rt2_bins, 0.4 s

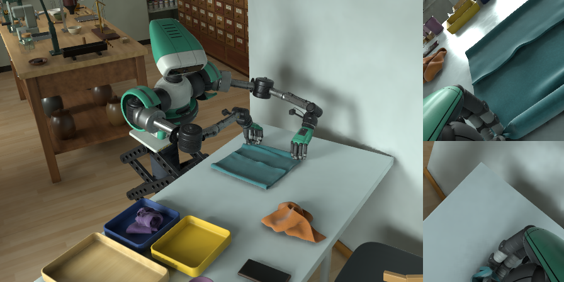R 360 207 15, 0 -5 -100, -1 100 -5, 1, tips 16 43 122, 21 60 125, 4 58 125, -13 54 122, -27 56 110. L 608 218 17, 0 -8 -100, -1 100 -8, 0, tips 17 -42 122, 21 -58 125, 4 -56 125, -13 -52 122, -28 -54 109. Base. Camera 1496 -1370 1075, -58 66 -47, 77 63 -6

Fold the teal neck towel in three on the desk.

0 128 124 143 135 128 126 255 128 128 128 128 128 128 128 128 128 128 128 128 128 128 128 127 123 143 136 128 126 255 128 126 127 128 129 127 128 129 128 128 128 128 128 128 128 128 128 128
